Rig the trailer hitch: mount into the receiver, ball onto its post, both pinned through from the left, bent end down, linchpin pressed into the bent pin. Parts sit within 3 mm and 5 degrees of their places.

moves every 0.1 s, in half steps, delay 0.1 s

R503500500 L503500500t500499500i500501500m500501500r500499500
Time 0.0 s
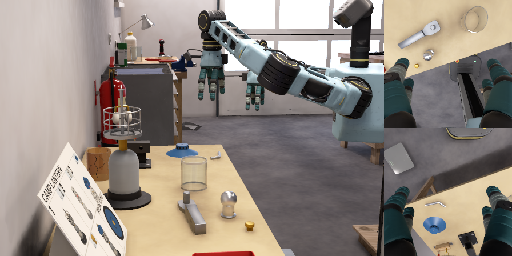C512 R565586763500600500472500404112t519434631i519566631m481566631r481434631e619563806 L518558659500600500528500596112t519566631i519434631m481434631r481566631e561537606

L500508494500504500500t500497501i500505502m500505502r500495502
L497522489499510499500t500489503i500516504m500516504r500483504e504500493
L490544478496520496500t500495501i500507502m500507502r500493502e508498485
R501498499 L485564468494532495500t500485503i500523504m500523504r500477504e510498480
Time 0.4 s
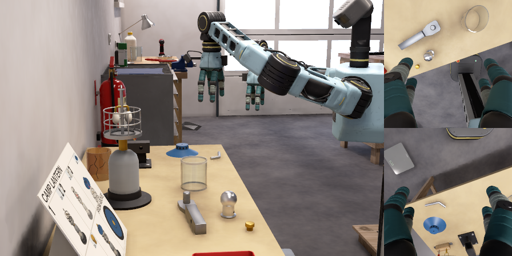C512 R565586763500600500472500404112t519434631i519566631m481566631r481434631e619563806 L517560658500600500530500595101t519560633i519442634m481442634r481557634e562537606

L481580461493540493500t500501498i500497497m500497497r500503497e507508480
L479588457493544493500t500495501i500508501m500508501r500492501e503518481
L475590456493544493500t500504497i500491496m500491496r500509496
L475588456493544493500t500497500i500503500m500503500r500497500
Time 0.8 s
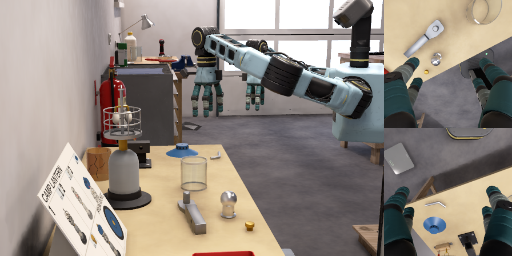C512 R565586763500600500472500404112t519434631i519566631m481566631r481434631e619563806 L514572653504600495549502587089t519554633i519449634m481449634r481550634e563538602

L475588456493544493500t500489500i500517500m500517500r500483500
L478590456491544492500t500500499i500499499m500499499r500501499
L479592454491544492500t500493500i500510500m500510500r500490500
L479592454493544493500t500505498i500491497m500491497r500510497
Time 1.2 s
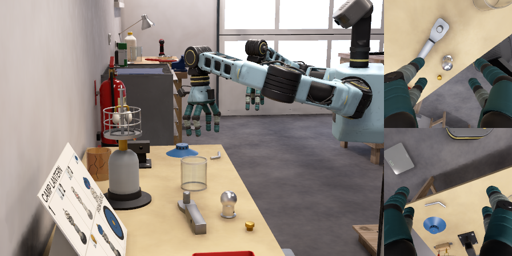C512 R565586763500600500472500404112t519434631i519566631m481566631r481434631e619563806 L510586646506599490568503573079t519550632i519455634m481455634r481545634e562543600

L479592454491546495500t500494500i500507499m500507499r500493499
L478592456491546495500t500503499i500494498m500494498r500506498
L476592455491546495500t500492500i500510499m500510499r500490499
L473592455493544493500t500501499i500497499m500497499r500503499
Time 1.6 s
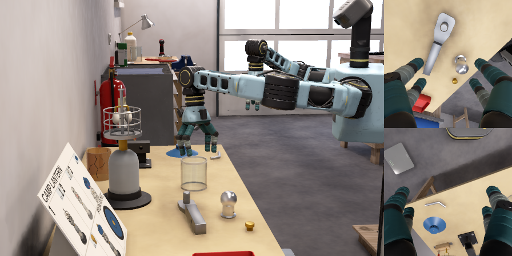C512 R565586763500600500472500404112t519434631i519566631m481566631r481434631e619563806 L506600639507598484584503554078t519548632i519454632m481454632r481545632e562548599

L478574462494536495500t500490500i500515499m500515499r500485499
L487546475t500502499i500495499m500495499r500505499
hold
L501504496499504501500t500505500
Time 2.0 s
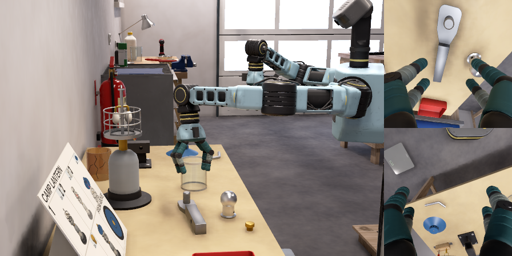C512 R564586763500600500472500404112t519434631i519566631m481566631r481434631e619563806 L503612633507598480592501538068t519544631i519459631m481459631r481541632e561553599

hold
hold
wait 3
L504498501
hold
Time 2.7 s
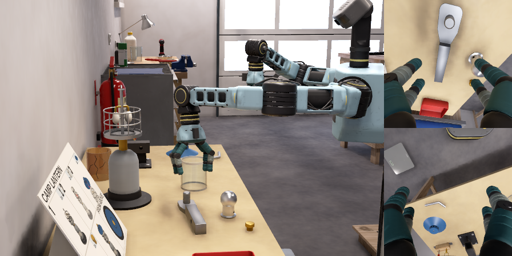C512 R565586763500600500472500404112t519434631i519566631m481566631r481434631e619563806 L503612633506598479593502537078t519548631i519453631m481453631r481547631e561553599

hold
hold
L501510496499504499500t500496500i500506500m500506500r500494500
L501524490499508499500
L499542483497512497500t500496500
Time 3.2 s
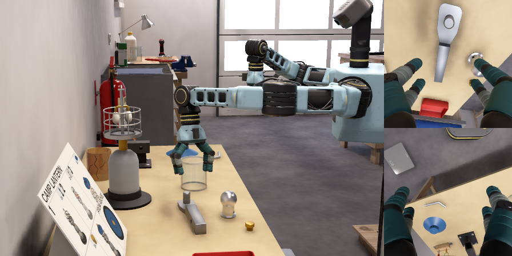C512 R565586763500600500472500404112t519434631i519566631m481566631r481434631e619563806 L503612633506598479593502536074t519546631i519455631m481455631r481545631e561553599

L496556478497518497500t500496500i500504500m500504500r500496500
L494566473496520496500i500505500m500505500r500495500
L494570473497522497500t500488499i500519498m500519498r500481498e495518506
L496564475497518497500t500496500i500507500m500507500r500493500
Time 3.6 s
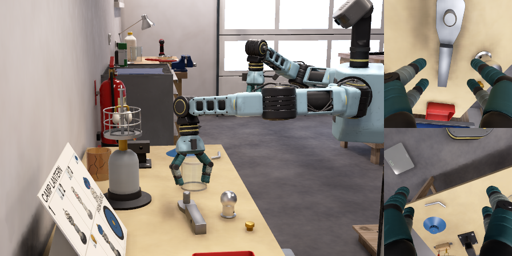C512 R565586763500600500472500404112t519434631i519566631m481566631r481434631e619563806 L502621629506597477596500528064t519541631i519461631m481461631r481539631e561556599

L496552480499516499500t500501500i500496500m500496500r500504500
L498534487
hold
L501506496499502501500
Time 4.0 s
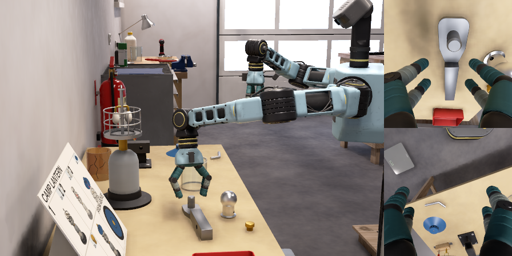C512 R565586763500600500472500404112t519434631i519566631m481566631r481434631e619563806 L501629627506597475598499520061t519539631i519462631m481462631r481538631e561558599

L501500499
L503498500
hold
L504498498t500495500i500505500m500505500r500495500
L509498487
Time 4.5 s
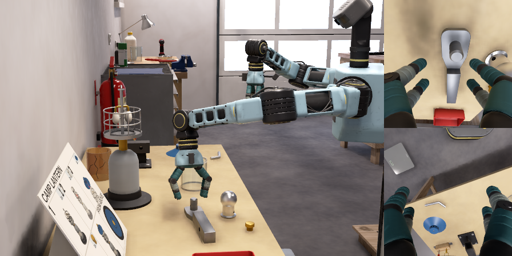C512 R565586763500600500472500404112t519434631i519566631m481566631r481434631e619563806 L501630626505597475598500520063t519540631i519460631m481460631r481540631e561558599

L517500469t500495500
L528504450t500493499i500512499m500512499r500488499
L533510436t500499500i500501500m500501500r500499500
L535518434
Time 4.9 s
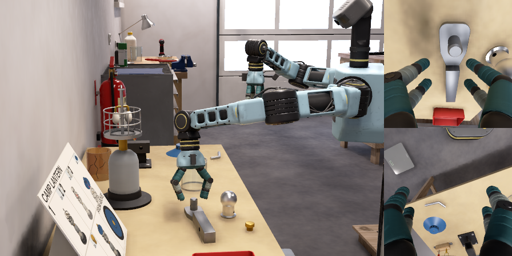C512 R565586763500600500472500404112t519434631i519566631m481566631r481434631e619563806 L503630623505597475598500520051t519533631i519467631m481467631r481533631e563558596

L529524440
L523538453
L516548464
L510554477
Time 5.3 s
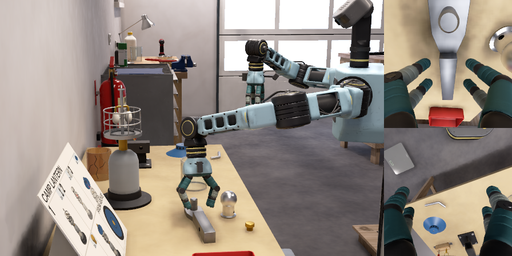C512 R565586763500600500472500404112t519434631i519566631m481566631r481434631e619563806 L507633613505597475598500520052t519534631i519466631m481466631r481534631e568559589

L508550485
L505536494
hold
L503506500500500500500
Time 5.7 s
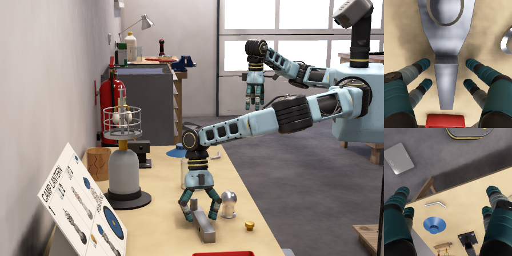C512 R565586763500600500472500404112t519434631i519566631m481566631r481434631e619563806 L508641610505597475598500520052t519534631i519466631m481466631r481534631e568562589

hold
hold
hold
L499498501t500495500i500505500m500505500r500495500
L496498502
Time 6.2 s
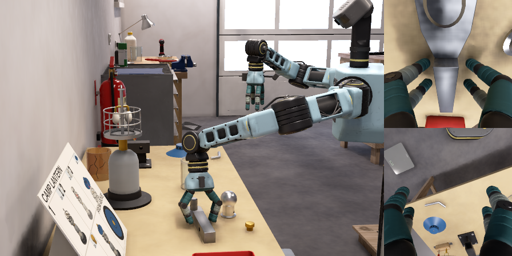C512 R565586763500600500472500404112t519434631i519566631m481566631r481434631e619563806 L508642610505597475598500520052t519534631i519466631m481466631r481534631e568562589

Lt500495500
Lt500495500i500505500m500505500r500495500
Lt500495500i500505500m500505500r500495500
Lt500494500r500495500
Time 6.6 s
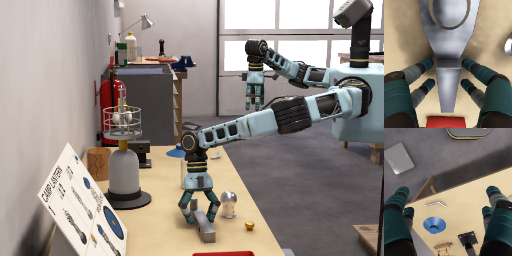C512 R565586763500600500472500404112t519434631i519566631m481566631r481434631e619563806 L507642610505597475598500520040t519527631i519471631m481471631r481529631e568562589

Lt500494500i500505500m500505500r500495500
Lt500494500i500505500m500505500r500495500
Lt500499500r500495500
Li500505500m500505500r500495500
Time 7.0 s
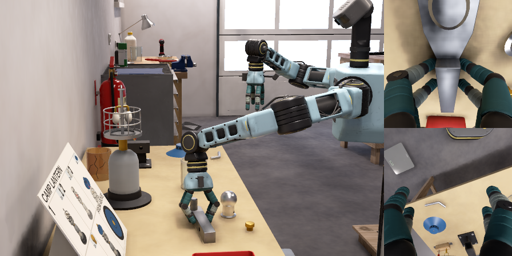C512 R565586763500600500472500404112t519434631i519566631m481566631r481434631e619563806 L507642610505597475598500520029t519522632i519477631m481477631r481523631e568562589

Lt500493498i500507498m500507498r500493498
Lt500481493i500523491m500523491r500477491
Lt500472487i500537481m500537481r500463480
Lt500470485i500540476m500541476r500460476
Li500540476m500540476
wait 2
R503496500 L501494501
R503484500e500484500 L501482501e496482504
R503466500e500468500 L501464501e496464504
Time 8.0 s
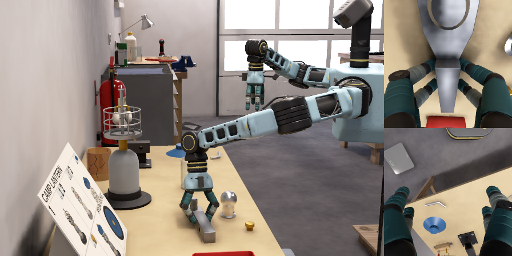C512 R565586763500600500472500404112t519434631i519566631m481566631r481434631e619563806 L508642610505597475598500520025t519520631i519479631m481479631r481520630e568562589

R504448501e499448499 L501442501e497446503
R506432503e497438497 L503418503e500436500
R509426505e496434499 L506410503e499432501
R507434504e494440497 L506408505e499434501
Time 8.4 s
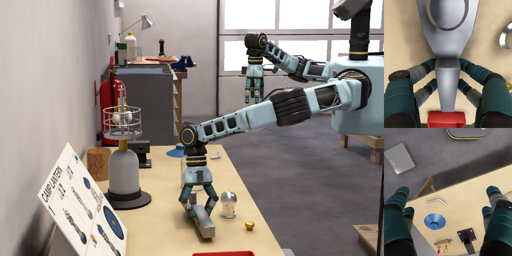C512 R564578763500600500472500404112t519434631i519566631m481566631r481434631e619557806 L507636610505597475598500520025t519520631i519479631m481479631r481520631e568556589

R504444504e497448497 L503422505e497442503
R503446503e497448497 L502424504e497444503
R503442503e497444497 L502426504e496440504
R506442503e499440499 L503428503e496438504
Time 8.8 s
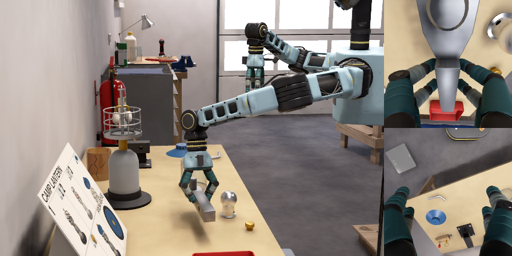C512 R564568763500600500472500404112t519434631i519566631m481566631r481434631e619548806 L507625610505597475598500520025t519520631i519479631m481479631r481520631e568547589

R507450501e500444500 L506436503e495440506
R507466504e500460500 L506452503e493456507
R506482503
hold
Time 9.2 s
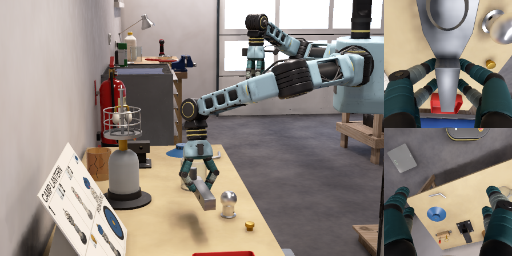C512 R564561763500600500472500404112t519434631i519566631m481566631r481434631e619539806 L507618610505597475598500520025t519520631i519479631m481479631r481520631e568538589

hold
hold
hold
R506502503499494501500 L514482515497506500500
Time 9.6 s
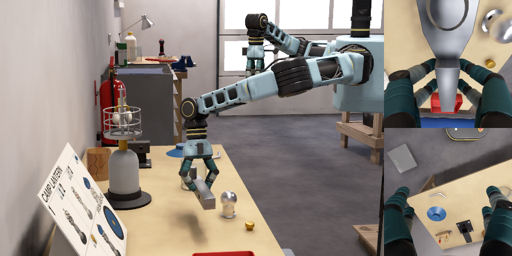C512 R564561763500600500472500404112t519434631i519566631m481566631r481434631e619538806 L507618610505597475598500520025t519520631i519479631m481479631r481520631e568537589

R504508504499488504500e509494505 L523478528497514500500
R503518505497480506500e518490510 L538470547499524501500
R503524508496474507500e523486513 L550464561500532500500
R503528508495468509500e529488515 L559460572500538500500
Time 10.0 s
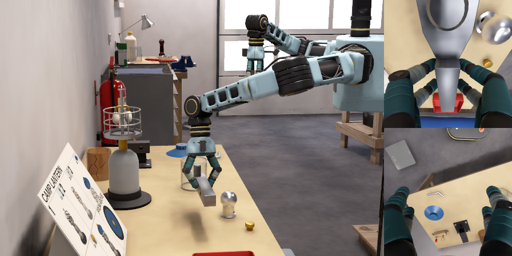C512 R564563763499600500479499402112t519434631i519566631m481566631r481434631e620538807 L510616614503597474599500512025t519520631i519479631m481479631r481520631e568536588

R502530507493466510500 L562458577499540499500
R500532506493466510500 L563460580499540499500
R500534506493466510500 L564464581499540499500
R500532506493466510500 L564466581500542500500
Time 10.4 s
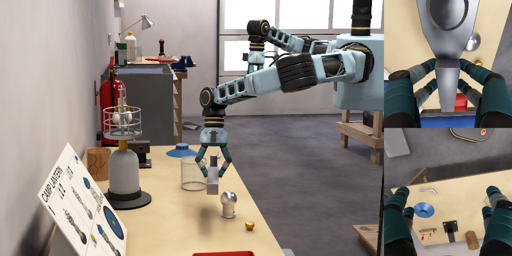C512 R563567764494600496497496400112t519434631i519566631m481566631r481434631e625537809 L519612625498597474600500491025t519520631i519479631m481479631r481520631e570534587

R500530506493466510500 L565468580500542500500
R500530506493466510500 L565470580500542500500
R500530506496466510500 L567476578500542500500
R499530507496466510500 L567480578499542499500
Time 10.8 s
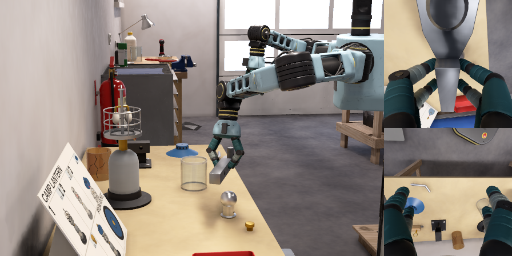C512 R562573764491599491515492401112t519434631i519566631m481566631r481434631e629539810 L528609637492597475595500469025t519520631i519479631m481479631r481520631e569533587

R499530507496466510500 L570486578499542499500
R499530507493466510500 L567488578499540499500
R497532506493466510500 L567490578500540500500
R499532507493466510500 L565490580500540500500
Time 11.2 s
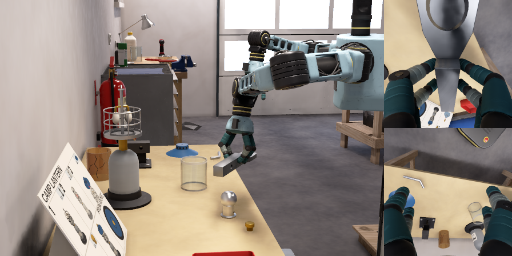C512 R561577765488598487533491406112t519434631i519566631m481566631r481434631e632541811 L538608649487597477586499449025t519520631i519479631m481479631r481520631e566533591

R499532504493466510500 L568492580500540500500
R500530506493466510500 L568492580500540500500
R500530506496466510500 L570492578500540500500
R500530506496466510500 L570490578500542500500
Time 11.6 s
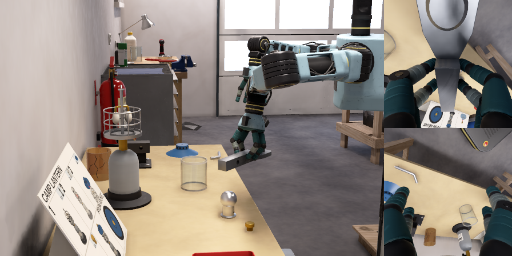C512 R560583765486597481550490414112t519434631i519566631m481566631r481434631e635542812 L547609662483597481573499432025t519520631i519479631m481479631r481520631e561533598

R499532504496466510500 L571490577500542500500e469502571
R499532504493466510500 L571490580500542500500e467502575
R499532504493466510500 L573490581500540500500e469502582
R499530504493466510500 L573490581500540500500e472500588
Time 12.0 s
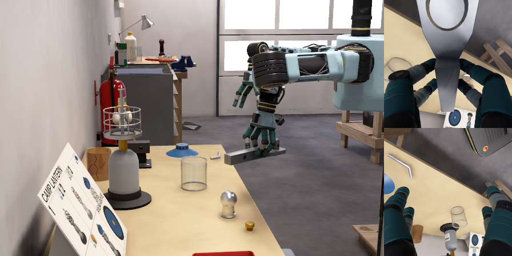C512 R560588766485596476566491425112t519434631i519566631m481566631r481434631e637544812 L557609674479597485556499417025t519520631i519479631m481479631r481520631e556534608

R499530504496466510500 L573490581500540500500e477498595
R497532503496466510500 L573492581500540500500e481502596
R497532503496466510500 L573492581501542501500e487498598
R497532503493466510500 L571492580501542501500
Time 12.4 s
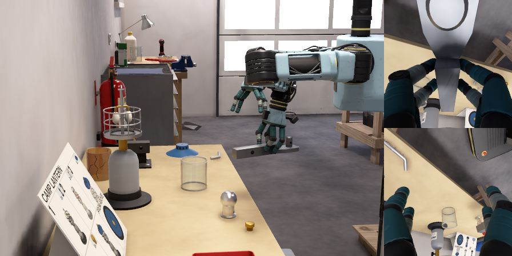C512 R559593767485594470579493439112t519434631i519566631m481566631r481434631e638546812 L568609687476597489537499407025t519520631i519479631m481479631r481520631e553535623

R499530501493464510500 L571490580501542501500
R497530503493466510500 L571492580500540500500
R497532500496466510500 L573494581501540499500
R496532502496466510500 L574496579501540499500
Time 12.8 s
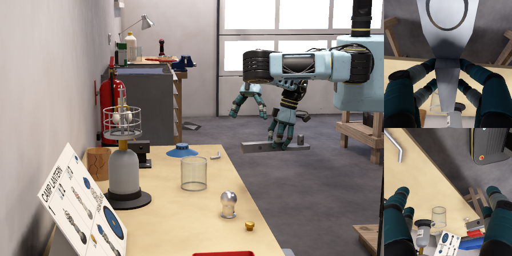C512 R558598767487593464589495455112t519434631i519566631m481566631r481434631e638548812 L578610699474597495516499401025t519520631i519479631m481479631r481520631e552536639

R496530502496466510500 L572498578503540500500
R496524502495472509500 L563496567501536501500
R499518501496478507500 L550494555501528501500
R501510499499486504500 L532490534501518501500
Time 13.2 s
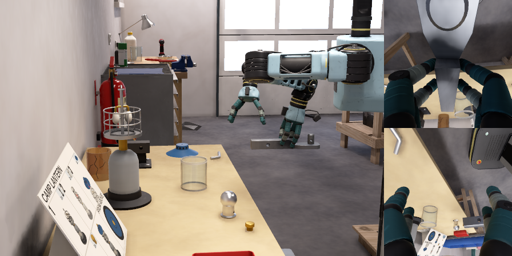C512 R557603768489591460596499471112t519434631i519566631m481566631r481434631e637550811 L588611712475597500495499400025t519520631i519479631m481479631r481520631e555537653

R501504499500492503500 L518490516
R501500496
hold
hold
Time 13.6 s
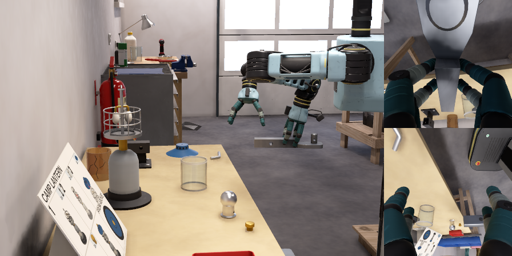C512 R557604768490591459597500476112t519434631i519566631m481566631r481434631e637551811 L591611715475597502490499401025t519520631i519479631m481479631r481520631e557538658

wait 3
R504496496
R505496494 L503488494
hold
hold
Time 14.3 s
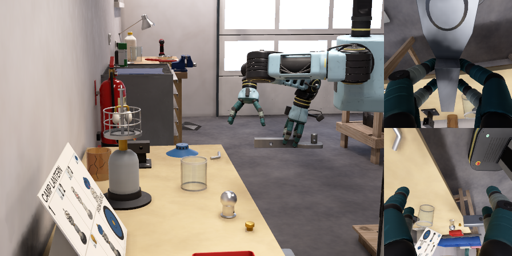C512 R557604768490591459597500476112t519434631i519566631m481566631r481434631e637551811 L591611715475597502490499401025t519520631i519479631m481479631r481520631e557538658

hold
hold
B501499501
B506496503
B514491507
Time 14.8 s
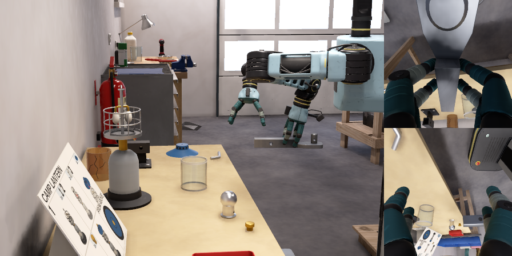C512 R557604768490591459597500476112t519434631i519566631m481566631r481434631e637551811 L591611715475597502490500401025t519520631i519479631m481479631r481520631e556538658

B523485512
B531480516
B538476519
B544473522
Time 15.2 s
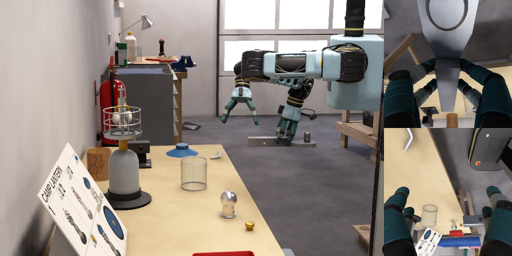C512 R548603772491591459598500479112t519434631i519566631m481566631r481434631e626551818 L584611720474597502493500400025t519520631i519479631m481479631r481520631e551538662

B550469526
B555466528
B558464530
B560463531
